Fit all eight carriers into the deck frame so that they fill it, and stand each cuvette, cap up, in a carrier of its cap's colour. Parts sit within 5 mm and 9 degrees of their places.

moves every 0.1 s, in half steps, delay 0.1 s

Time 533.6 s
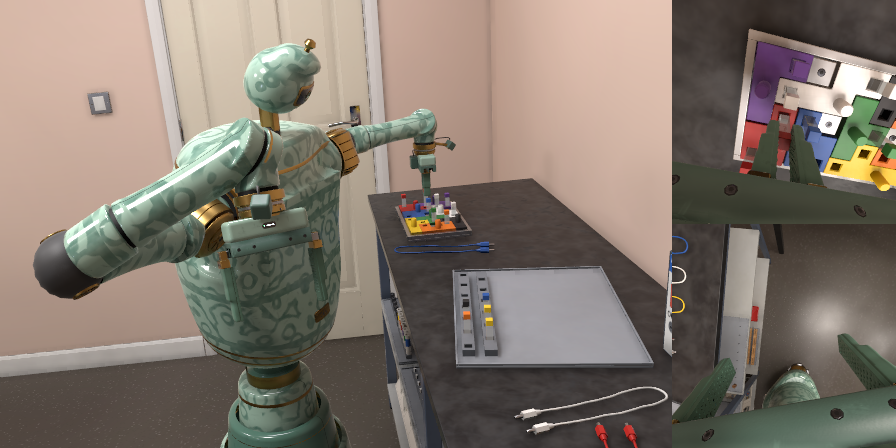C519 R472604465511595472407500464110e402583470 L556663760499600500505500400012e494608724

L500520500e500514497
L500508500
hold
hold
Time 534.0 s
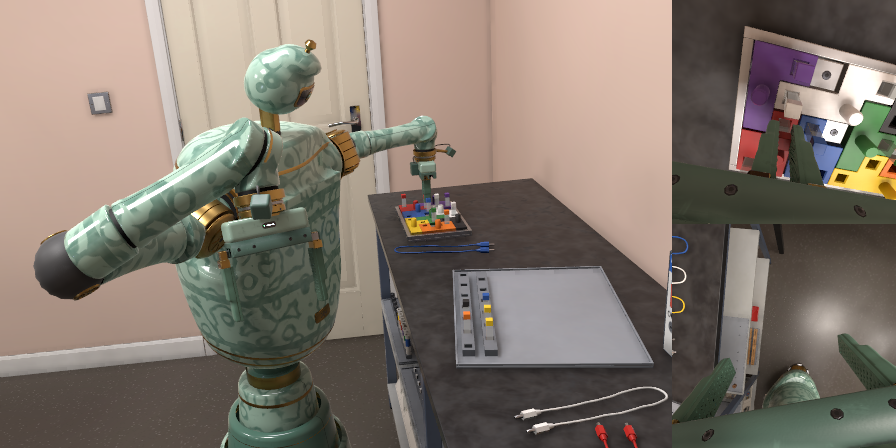C519 R472604465511595472407500464110e402583470 L556665760499600500505500400012e494610723

hold
L500500500500500500510
L500500500500500500509
hold
hold
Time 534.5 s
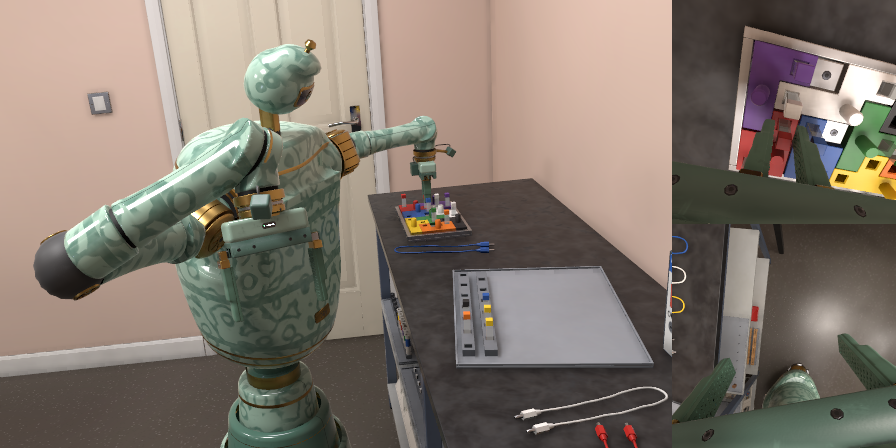C519 R472604465511595472407500464110e402583470 L556665760499600500505500400021e494610723

L498484499
L498460499
L504446480
L519450445
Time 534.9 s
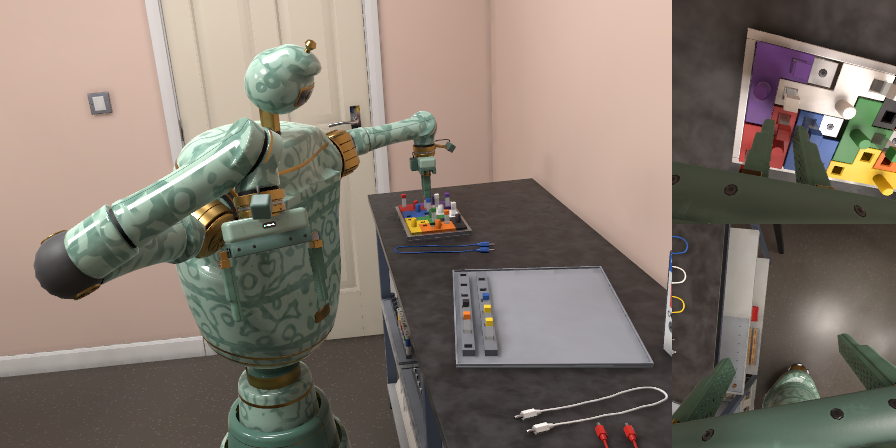C519 R472604465511595472407500464110e402583470 L556659758499600500505500400021e493607724

L530466410499502502521e496482502
L537484387e504488501
L540496378e513488501
L542500372e528484501
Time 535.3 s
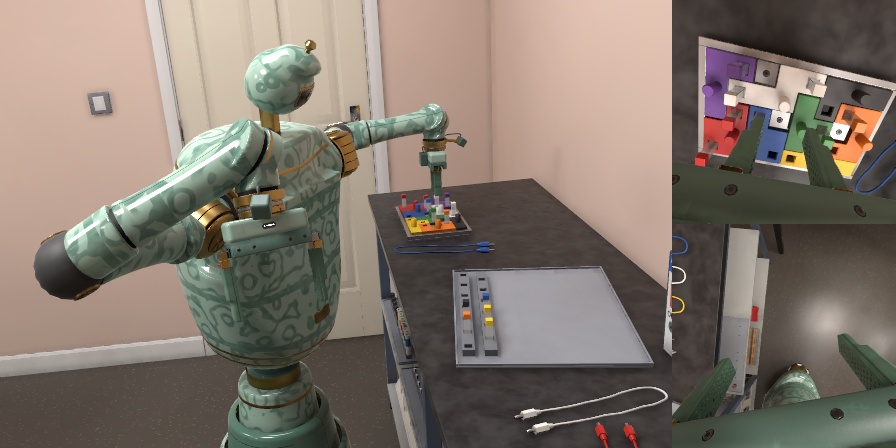C519 R472604465511595472407500464110e402583470 L564654737499600501504501400042e494603724

L539500370497502500500e535484499
L535500371497504500500e545484497
L530502370e546488495
L529498369497502500500e558486492
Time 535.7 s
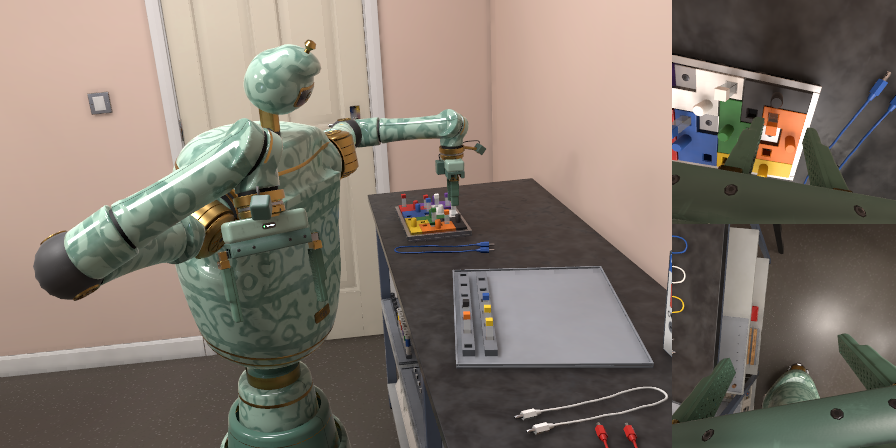C519 R472604465511595472407500464110e402583470 L572654710499600501502501400042e502600724

L526500369497502500500e567486487
L521500370499504502500e570490484
L517500367
L513498366498504499500
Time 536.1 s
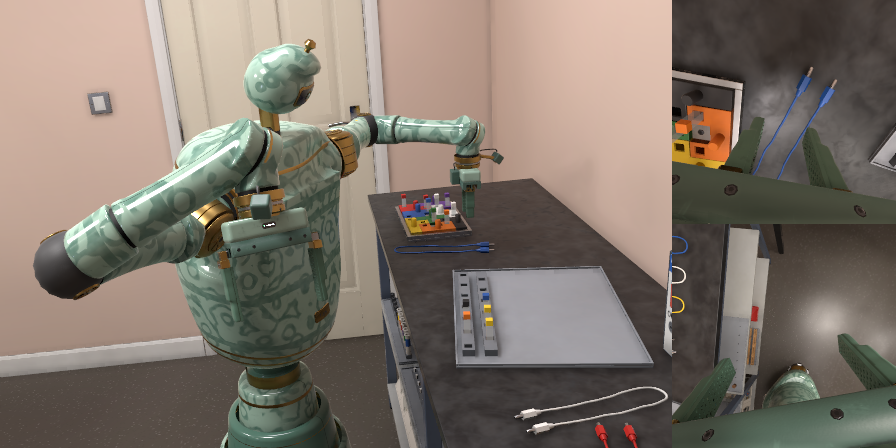C519 R472604465511595472407500464110e402583470 L578654683499600501500501400042e517597721

L508500369498504499500
L503498368497504500500
L498500368499506502500
L493498367
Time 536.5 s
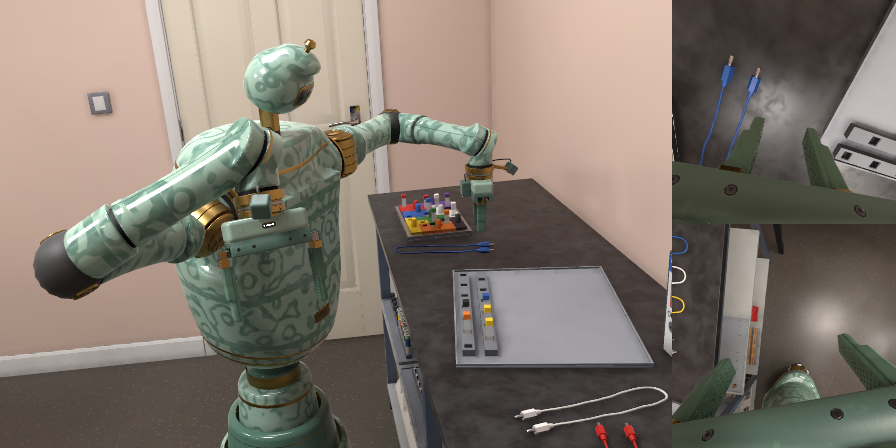C519 R472604465511595472407500464110e402583470 L579654656499600501497501400042e535596712

L489498369498506499500
L485498371498506499500e582494420
L481500370498506499500e579488412
L479498371498506499500
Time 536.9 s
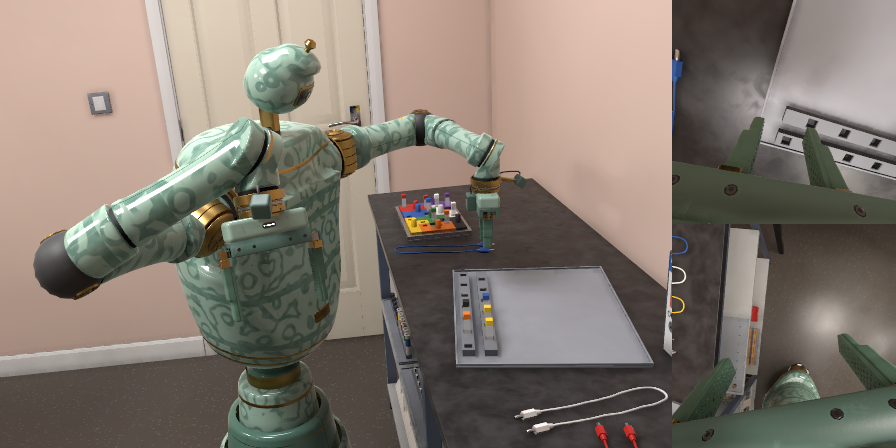C519 R472604465511595472407500464110e402583470 L577654628499600501493501400042e553594695

L475498370498506499500
L474498371497506500500
L471500377497506500500
L474500387498506499500
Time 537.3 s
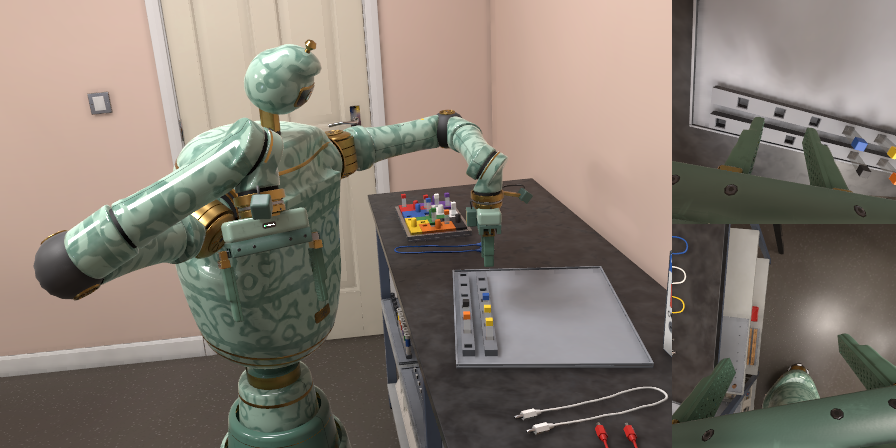C519 R472604465511595472407500464110e402583470 L572654601500600500489500401042e565593672

L477504401498504499500
L481508418498504499500
L486514440
L490516462497502500500
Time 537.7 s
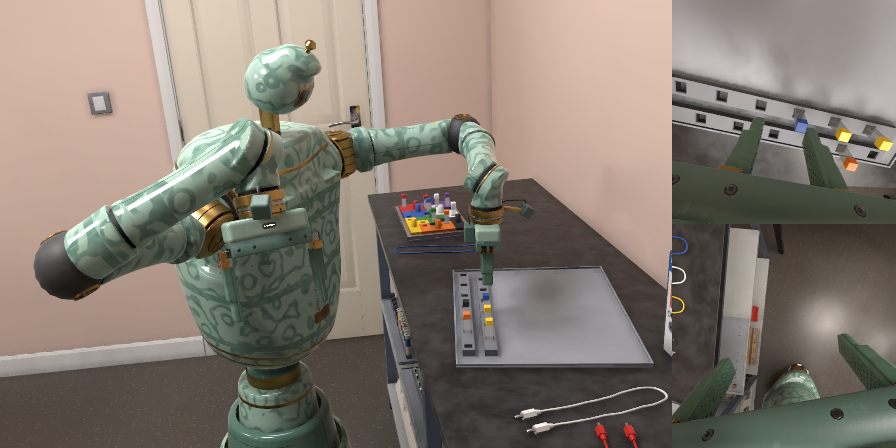C519 R472604465511595472407500464110e402583470 L568656583500600501486501401042e569593655

L496514480
hold
hold
L500500500
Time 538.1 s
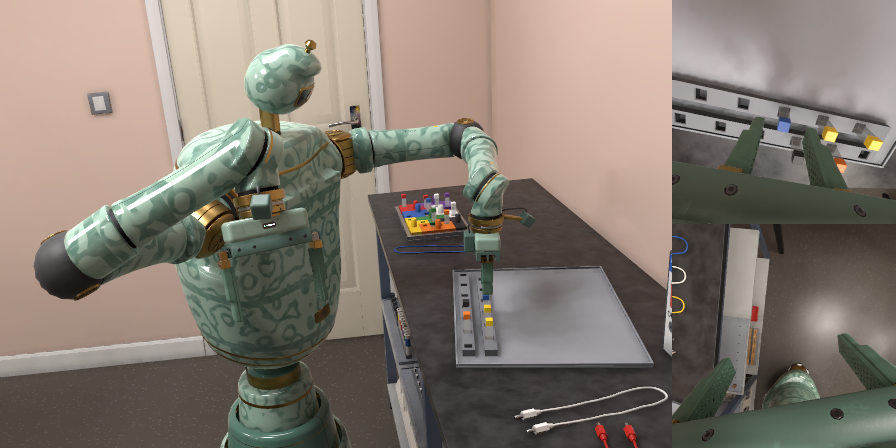C519 R472604465511595472407500464110e402583470 L567658581500600500486500401042e570594653

hold
L500504500
L502512501
L500526503
L499538502
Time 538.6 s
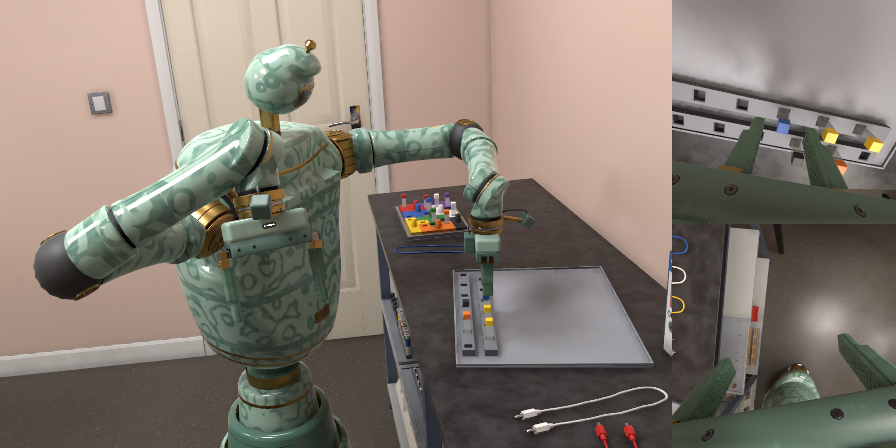C519 R472604465511595472407500464110e402583470 L568660581500600499486499401042e570596653

L500536500
L500520500
L500508500500500500460
L499502502500500500460
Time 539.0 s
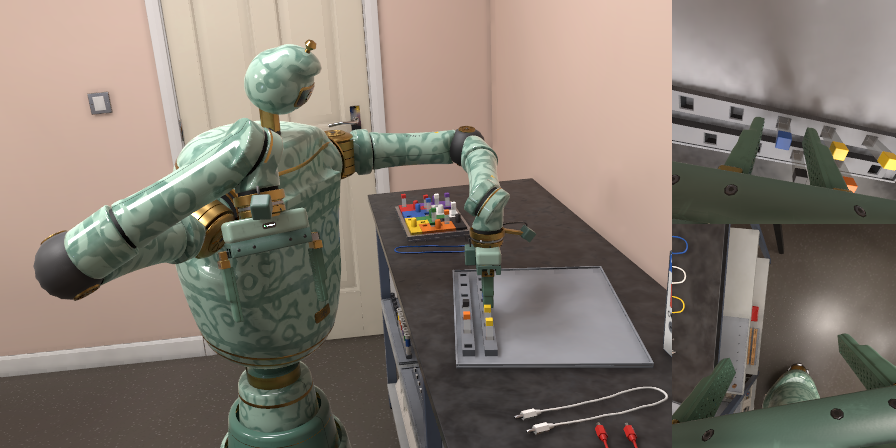C519 R472604465511595472407500464110e402583470 L568666581500600500486500401040e569599652

L499500502500500500475
hold
L499488502
L499470502
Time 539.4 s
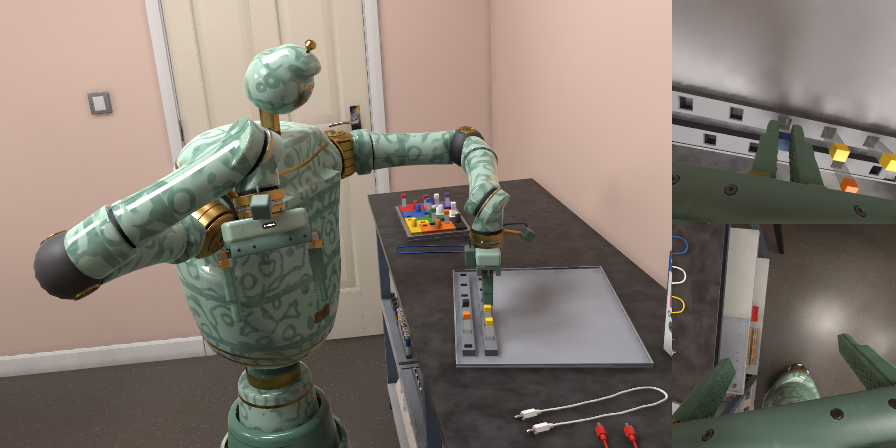C519 R472604465511595472407500464110e402583470 L567666581500600500486500401012e569599652

L502446504
L504424511
L511424539
L523444578
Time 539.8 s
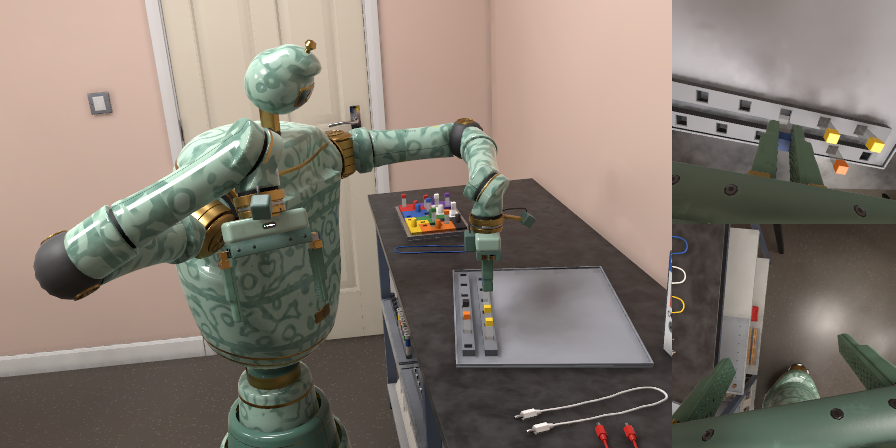C519 R472604465511595472407500464110e402583470 L568654583500600499485499401012e569591657

L532468610
L536486624503498500500
L533498627
L530500627502498501500
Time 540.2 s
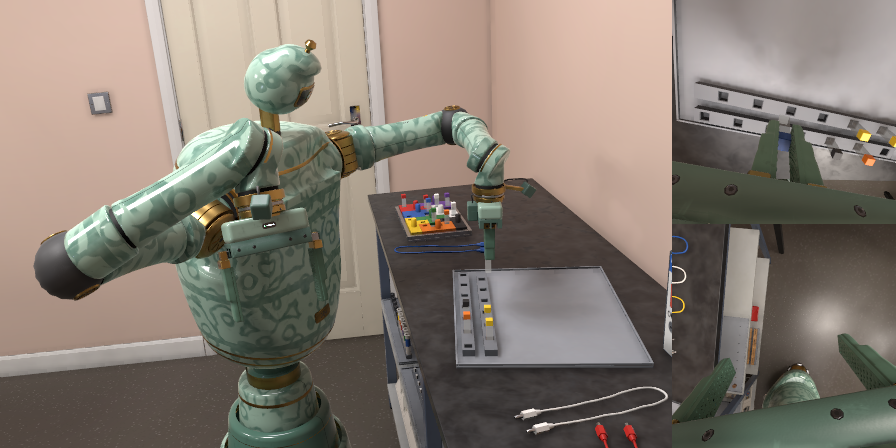C519 R472604465511595472407500464110e402583470 L575648608500600499486500401012e562590679

L529500628502498501500
L525500630502496501500
L519502630
L512502630501496498500
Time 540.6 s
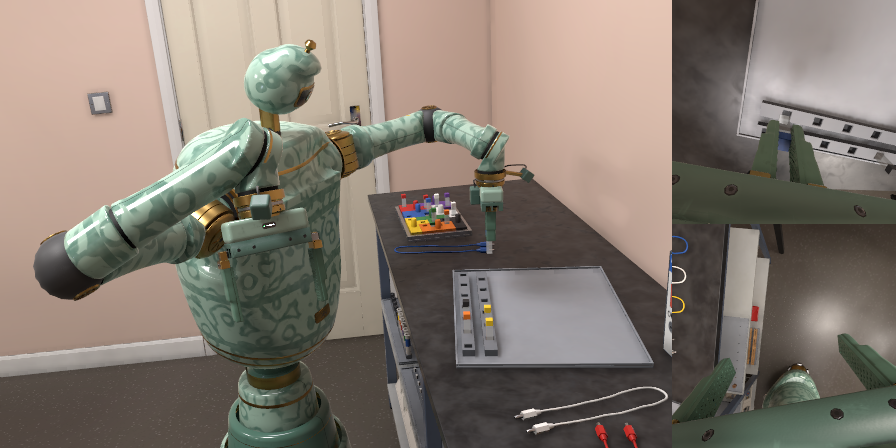C519 R472604465511595472407500464110e402583470 L579648632499600499488499401012e549593700

L506500630
L499500632503496500500
L492500631502496501500
L485500630502496501500
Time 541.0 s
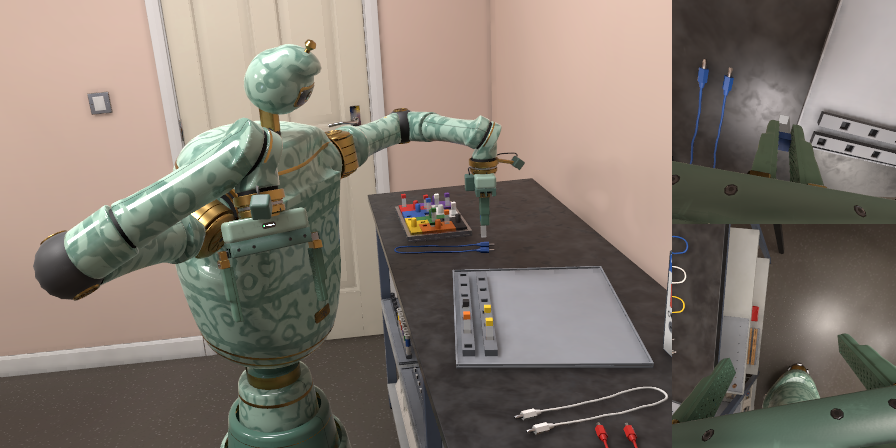C519 R472604465511595472407500464110e402583470 L580648658500600500490500400012e530596715

L475500629503494500500
L469502627503494500500e403516538
L462500626502494501500e402522531
L455500622502494501500e404522522
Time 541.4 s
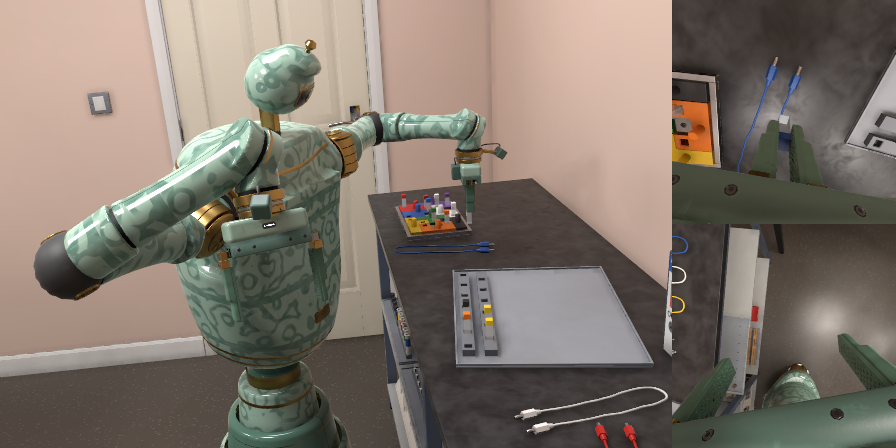C519 R472604465511595472407500464110e402583470 L574648685500600500494500400012e510599723

L449500620502494501500e407518515
L445500619502494501500e410516509
L442500616502494501500e415518503
L437500615503494500500e422516498
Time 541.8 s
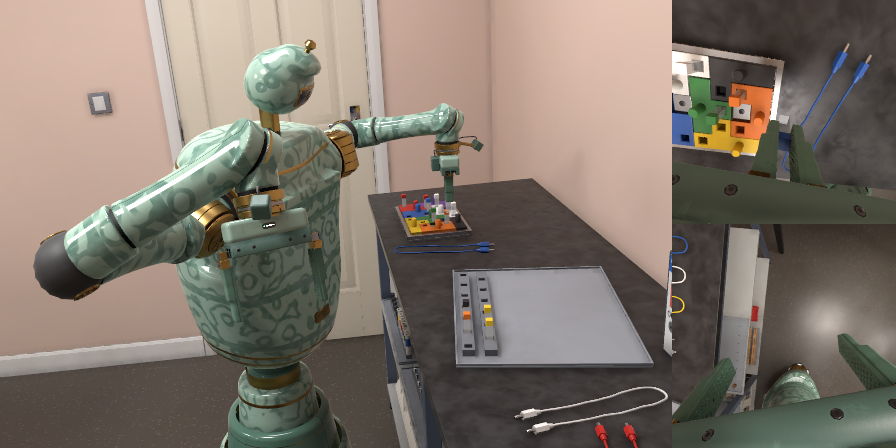C519 R472604465511595472407500464110e402583470 L563648710499600499498499400012e491603724

L436500611503494500500e429520494
L435500605502494501500e436516492
L441502592502494501500e454514492
L449502580503494503500e464512493
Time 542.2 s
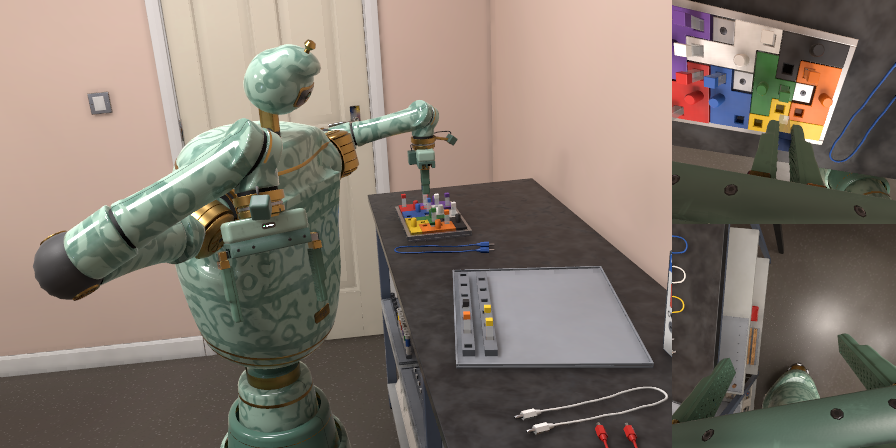C519 R472604465511595472407500464110e402583470 L549648731499600500502500400012e478607723

L460510561
L474516539502498501500
L489518519
L496510507
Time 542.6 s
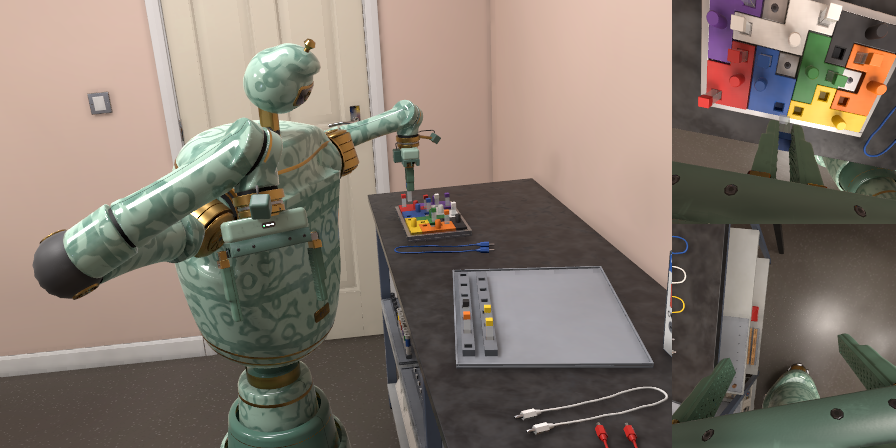C519 R472604465511595472407500464110e402583470 L542650742498600500505500400012e475610722

L499504502
hold
hold
hold
L500510500
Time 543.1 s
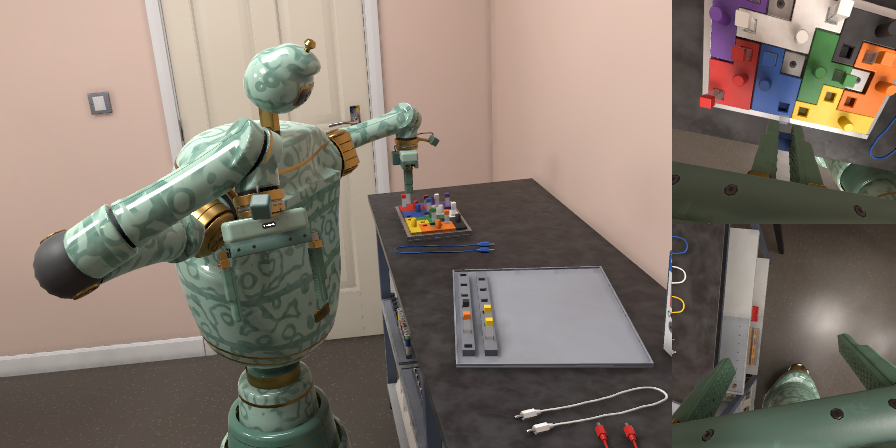C519 R472604465511595472407500464110e402583470 L541651743498600500505500400012e475610722

L500520500501498498500
L499532502e498528493
L500540500e501540490
L500544500
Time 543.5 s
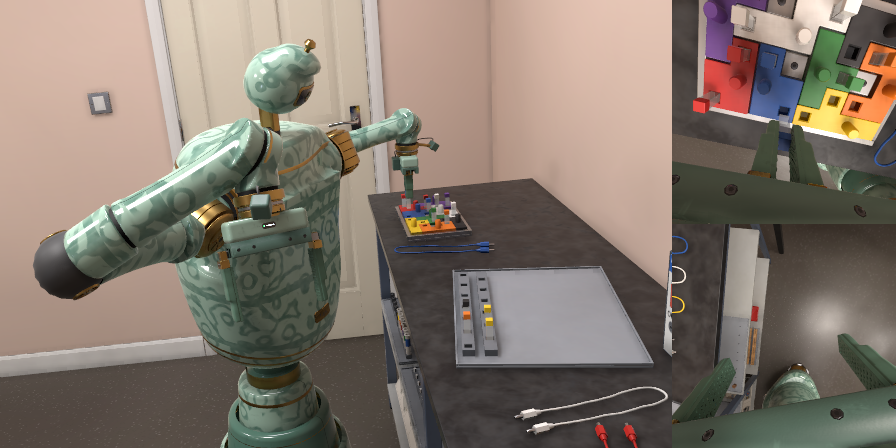C519 R472604465511595472407500464110e402583470 L541658743498600501506501400012e475616720

L500542500
L499532502
L499518502
L500508500
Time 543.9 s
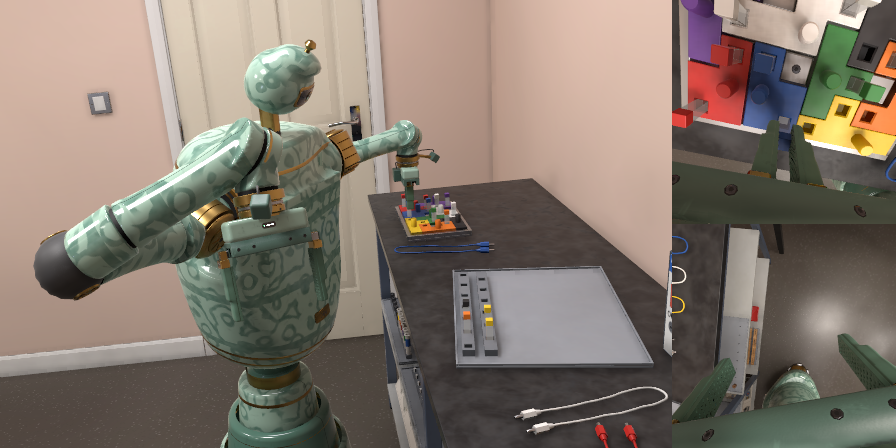C519 R472604465511595472407500464110e402583470 L541665743498600501506501400012e475620719

hold
hold
hold
L500500500500500500516
hold
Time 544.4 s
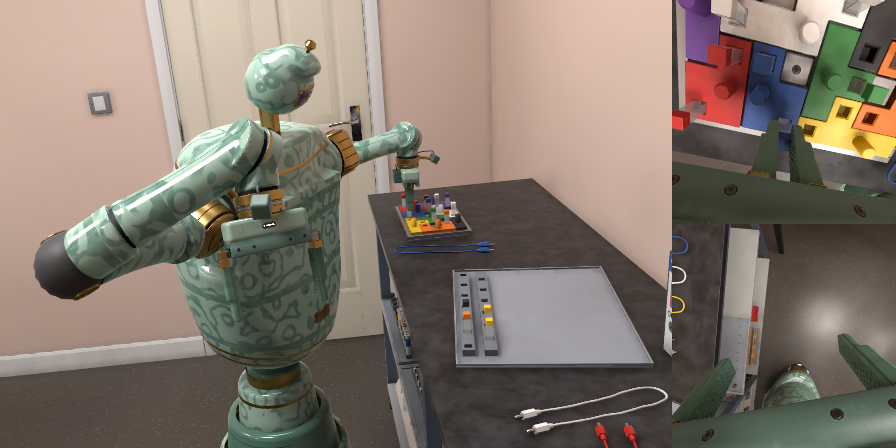C519 R472604465511595472407500464110e402583470 L541665743498600501506501400021e475620719

hold
hold
L497484500
L497460500e501474508
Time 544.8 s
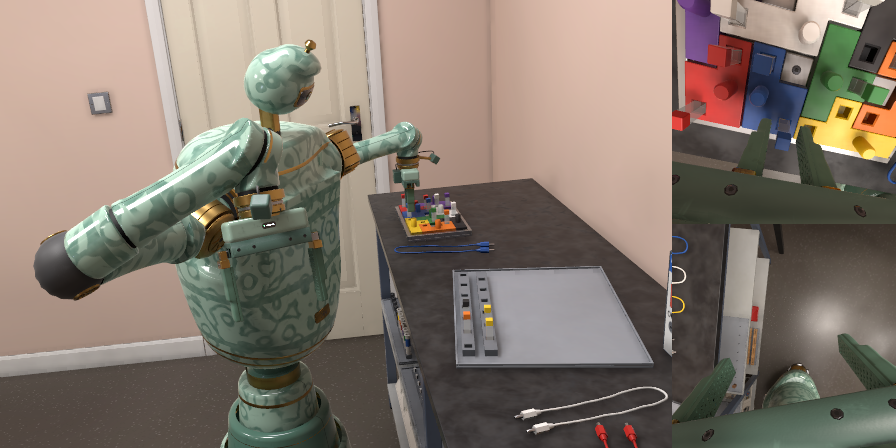C519 R472604465511595472407500464110e402583470 L541664743498600501506501400028e475620719

L510448482e509462514
L533452452e521458516
L554468422499502502514e538460517
L567482402e553470515
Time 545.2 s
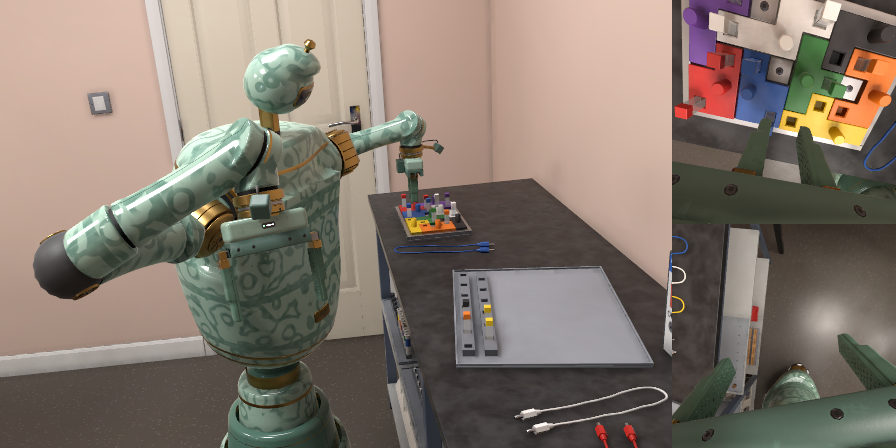C519 R472604465511595472407500464110e402583470 L548655734498600501505501400042e479612722

L570496392e565478511
L570498389e572478509
L569500387498502499500e578478507
L564500386e585480500
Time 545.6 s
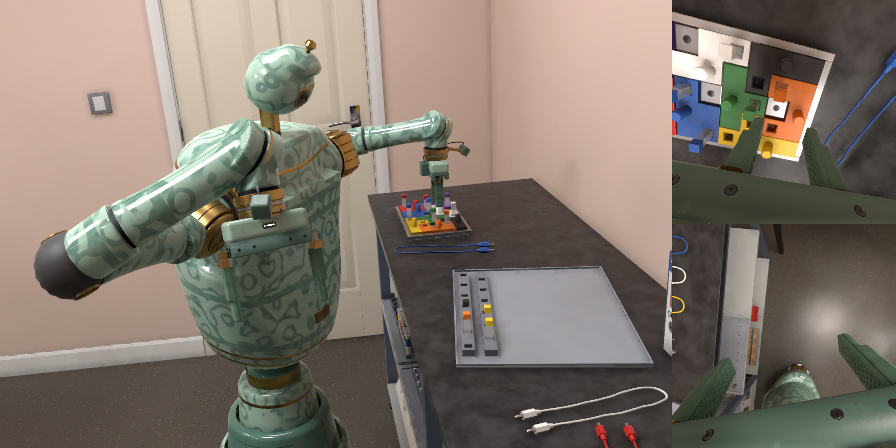C519 R472604465511595472407500464110e402583470 L563654711498600501505501400042e494607724

L558500384497504500500e590478494
L554498380e594478483
L548498377498504499500e595478479
L541498377e596476472
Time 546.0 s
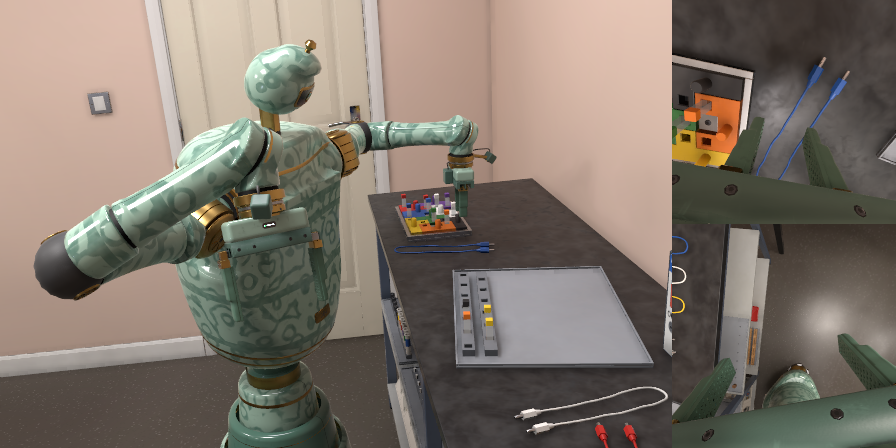C519 R472604465511595472407500464110e402583470 L575654687498600501502501400042e513602722

L534500373498504499500e595476463
L524500372498504499500
L515498370498504499500
L505498369498506499500
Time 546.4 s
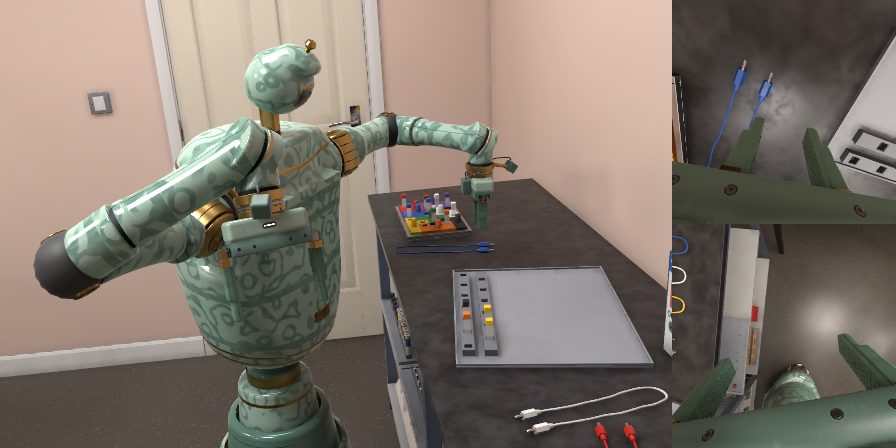C519 R472604465511595472407500464110e402583470 L581654660499600501500501400042e533596713

L495498369498506499500
L485500368498506499500
L475498370498506499500e577476421
L470498373497506500500
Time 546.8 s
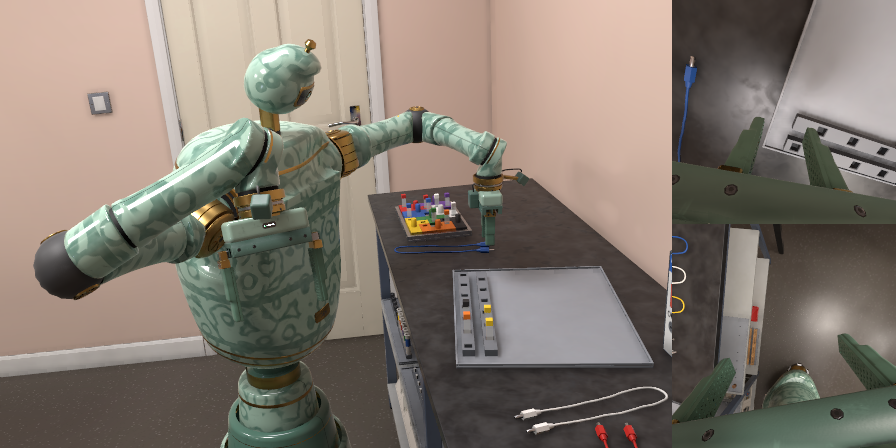C519 R472604465511595472407500464110e402583470 L579654633499600501495501400042e550592698

L463498375497506500500
L457498375498506499500
L452498379498506499500
L449498379498506499500
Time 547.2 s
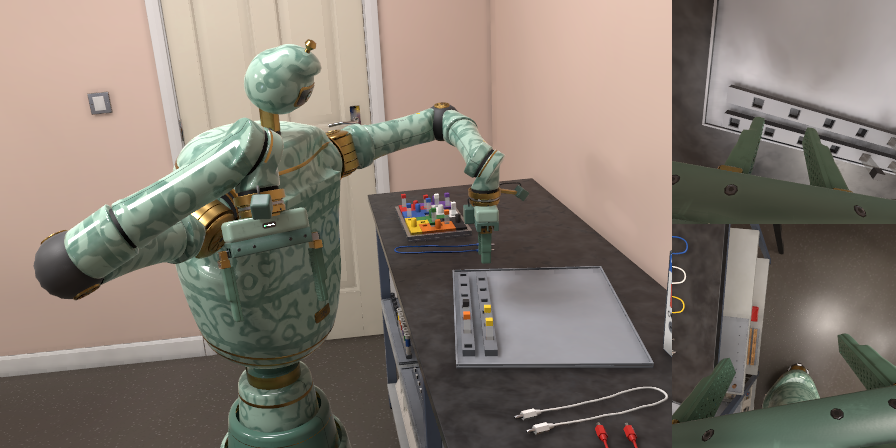C519 R472604465511595472407500464110e402583470 L570654606500600501491501400042e563588677

L448500386498506499500
L449500394497506500500
L457504410497504500500
L465508425497504500500
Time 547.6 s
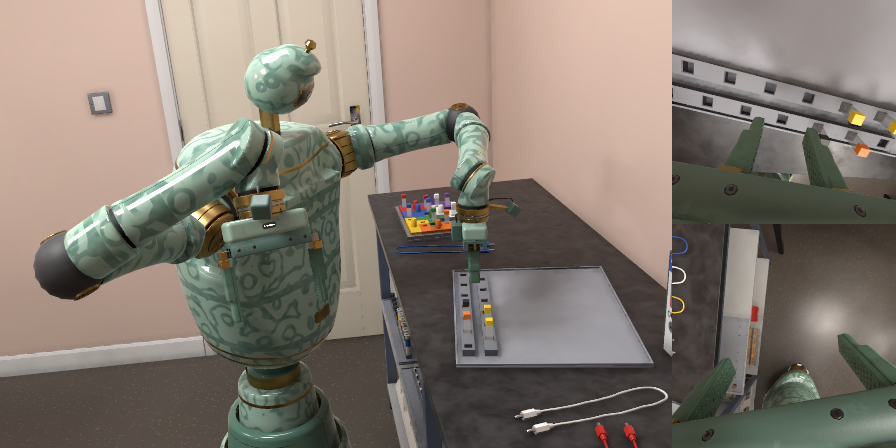C519 R472604465511595472407500464110e402583470 L560655584500600501487501401042e569586654

L473514445498504499500
L483516464
L492514482
L498506493
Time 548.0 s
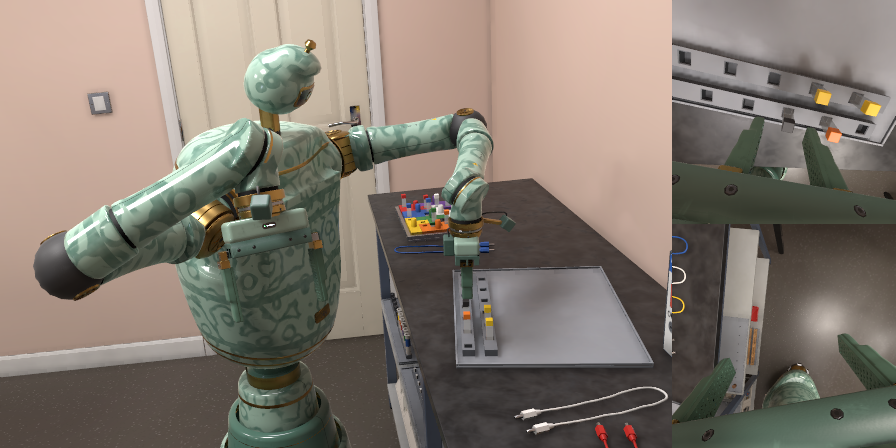C519 R472604465511595472407500464110e402583470 L556658576500600501486501401042e569587645

hold
hold
hold
L500510500
L500520500
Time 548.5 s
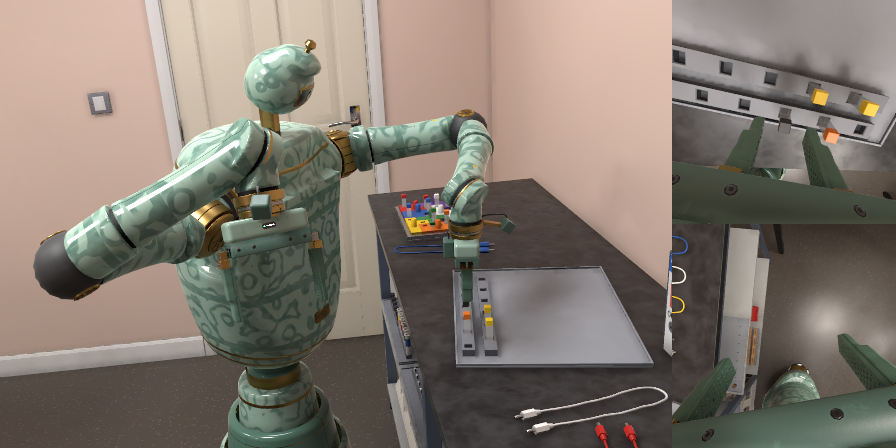C519 R472604465511595472407500464110e402583470 L556659575500600500486500401042e569588645

L500530500
L500534500
L500528500
L500514500498500499460
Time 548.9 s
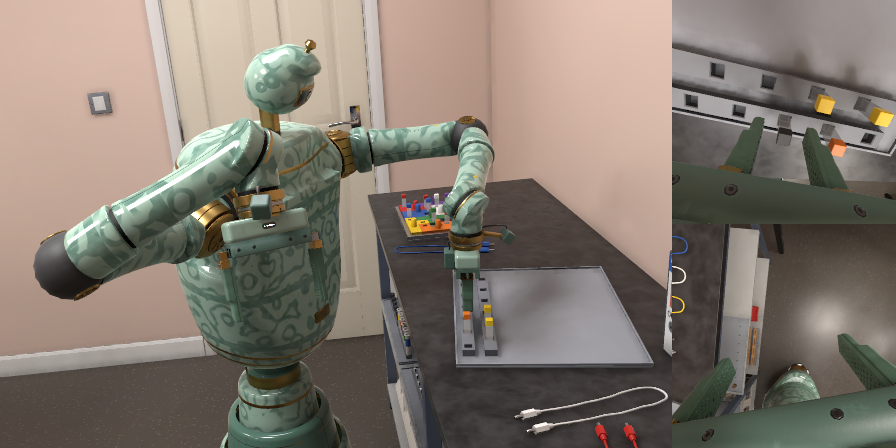C519 R472604465511595472407500464110e402583470 L556665575500600500485500401042e570592644

L500504500500500500460
L499498502500500500460
L500498500500500500487
L500496500
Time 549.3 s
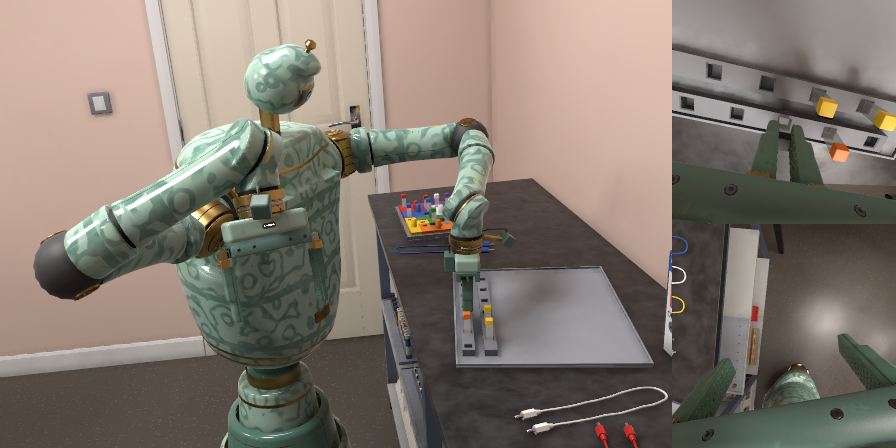C519 R472604465511595472407500464110e402583470 L556666575500600500485500401013e570592644

L500480500
L500458503
L502434510
L510422522500498500500
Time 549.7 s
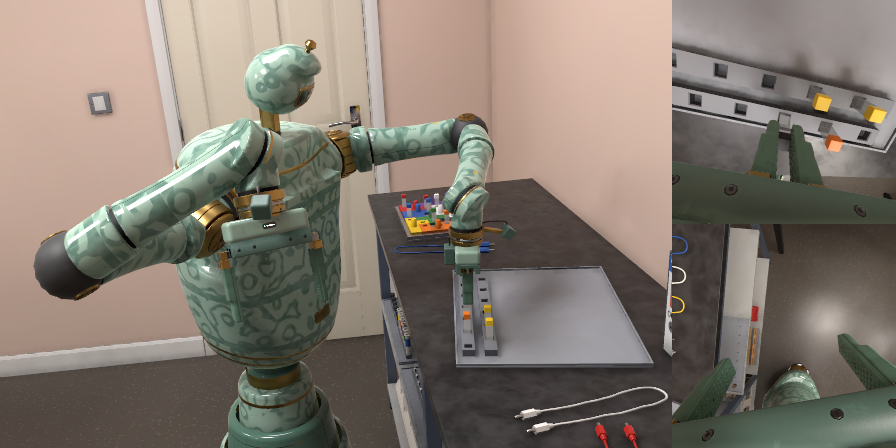C519 R472604465511595472407500464110e402583470 L557658576500600500485500401013e569587645

L528434556500494500500
L543456590500490500500
L553480612502488501500
L554494618502486501500
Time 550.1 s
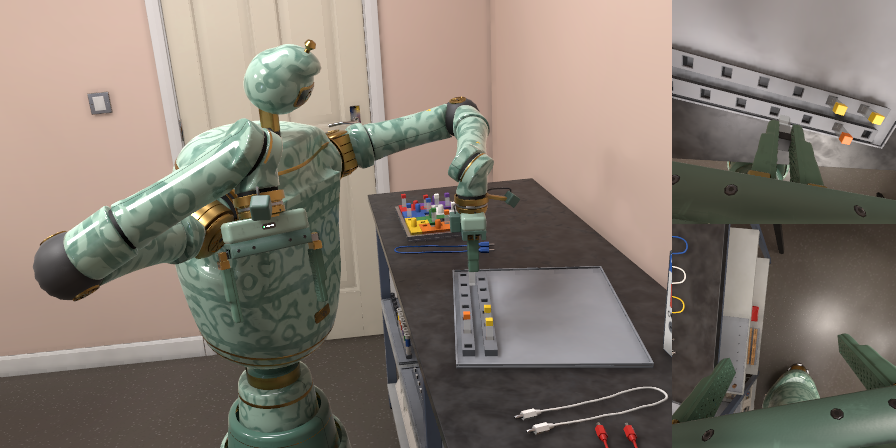C519 R472604465511595472407500464110e402583470 L564648592500600499492499400013e567583664

L552500620503482500500
L548500621503478500500
L545500622503474500500
L543500625500472500500
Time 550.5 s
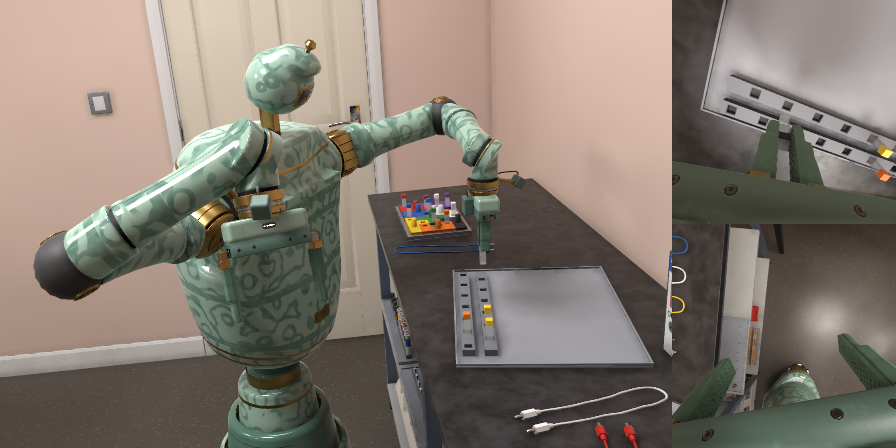C519 R472604465511595472407500464110e402583470 L574648617500600499507499400013e558586687

L536500626501468498500
L529500628503466500500
L525500630503462500500
L518500632503460500500
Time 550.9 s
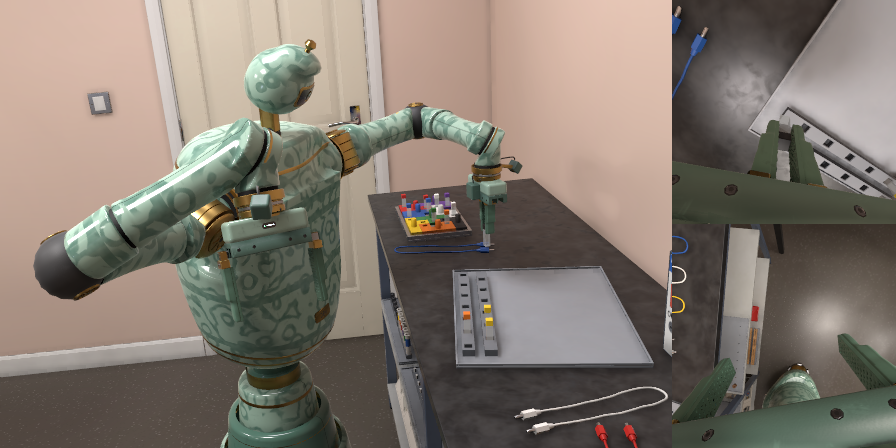C519 R472604465511595472407500464110e402583470 L580648644500600499531499405013e543593706

L509502630503456500500
L502502632503452500500
L495500634503450500500
L488500633503448500500e418530537
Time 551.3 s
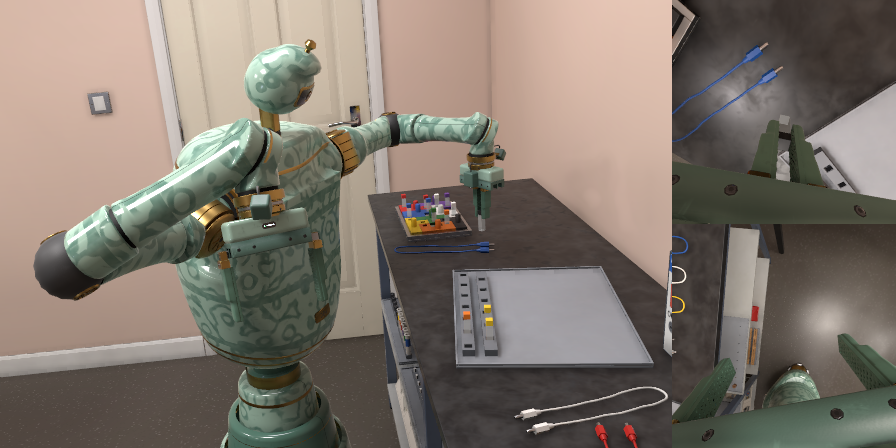C519 R472604465511595472407500464110e402583470 L581648671500600500560500420013e525599717

L482500630502444501500e421530530
L478500629502442501500e424528524
L472500630503440500500e428516519
L468502628503440500500e432512515
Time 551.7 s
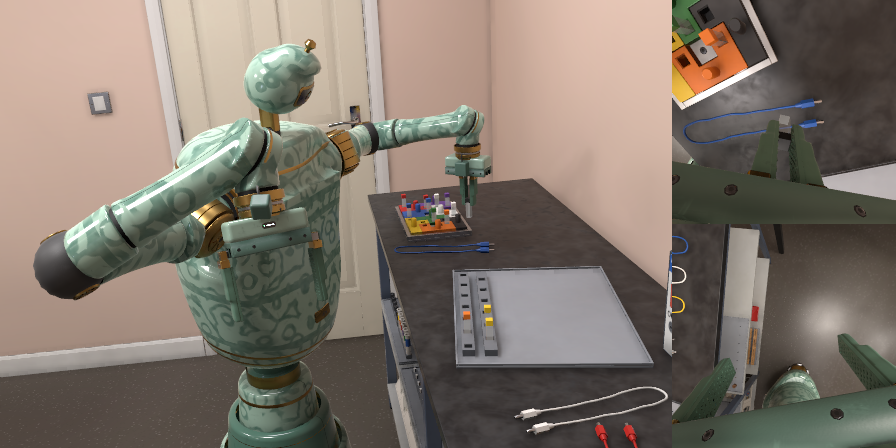C519 R472604465511595472407500464110e402583470 L576648698500600500587500450013e509605722

L468500623503440503500e441510510
L469500616502440501500
L470504601503446500500
L475508581503456500500
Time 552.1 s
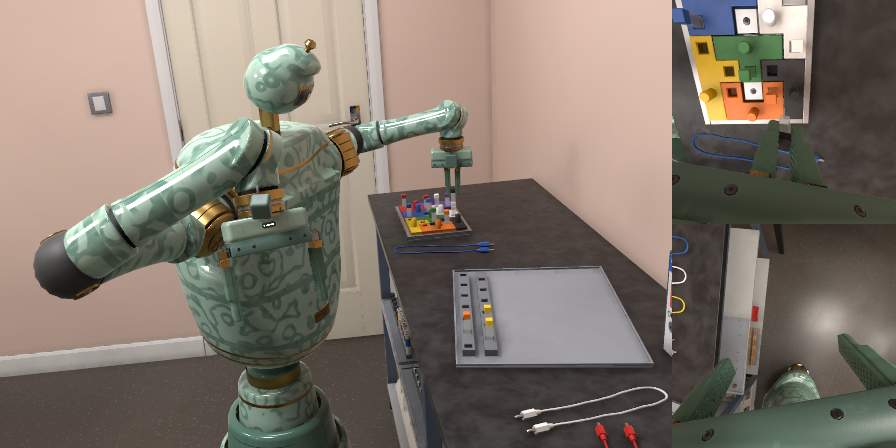C519 R472604465511595472407500464110e402583470 L569648721500600500599500490013e498606724

L483516554502470501500e483506501
L492522530502484501500e491514495
L498518511502494501500
L499508504
